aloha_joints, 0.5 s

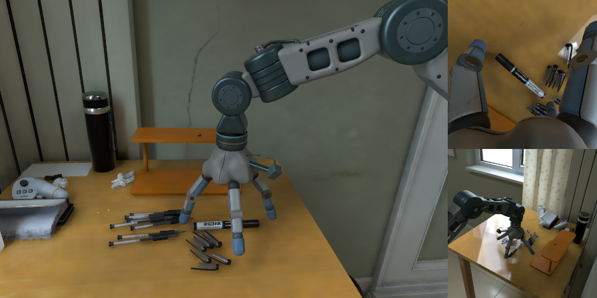R joints 0 -30 49 72 0 60 -16, 647 239 35, -1 0 -100, 69 72 -1, 160, tips 0 -93 157, 124 0 138, 0 93 157, -124 0 138. Torso joints 505. Camera 316 686 422, 57 -72 -39, -78 -63 3
[0.005, -0.522, 0.852, 1.256, -0.002, 1.040, -0.284, 1.00, 0.000, -0.093, 0.157, 0.124, 0.000, 0.138, 0.000, 0.093, 0.157, -0.124, 0.000, 0.138, 0.505]

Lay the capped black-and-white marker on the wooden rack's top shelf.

[0.006, -0.522, 0.876, 1.262, -0.002, 1.010, -0.285, 1.00, 0.000, -0.093, 0.157, 0.124, 0.000, 0.138, 0.000, 0.094, 0.157, -0.124, 0.000, 0.138, 0.505]
